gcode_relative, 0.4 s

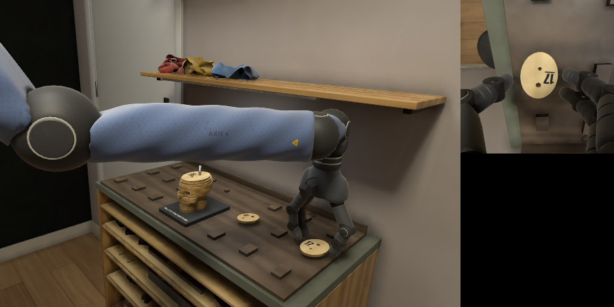R 814 -778 47, 2 0 -100, 34 94 0, 70, tips 0 -47 177, 15 45 178, -15 45 178. Base. Camera 121 -929 441, 83 47 -28, 50 -86 4

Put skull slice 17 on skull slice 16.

G91 G1 X-4.5 Y2.0 Z-4.3 A0.0 B0.0 C-0.5 S68.9
